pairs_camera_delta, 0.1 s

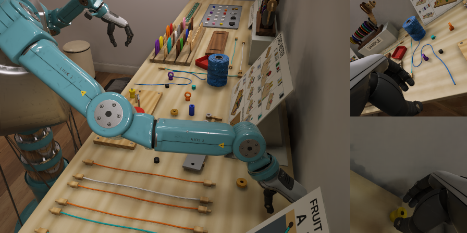R 250 226 685, 2 81 59, 89 25 -37, 33, tips 15 23 124, 21 71 125, 4 71 125. L -231 -312 1243, 2 81 59, -98 12 -14, 32, tips 15 -23 124, 22 -70 125, 4 -71 125. Base. Camera 643, -1 -81 -59

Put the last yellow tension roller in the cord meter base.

R: position x=+2 y=+4 z=+2 rotation rx=-0.1 ry=+0.1 rz=+0.0 grip=+2 thumb thumb_x=+0 thumb_y=-1 thumb_z=+0 middle middle_x=+0 middle_y=+1 middle_z=+0 | L: grip=-1 thumb thumb_x=+0 thumb_y=+0 thumb_z=+0 index index_x=+0 index_y=+0 index_z=+0 middle middle_x=+0 middle_y=+0 middle_z=+0 | base forward=+0 left=+0 turn_left=+0.0
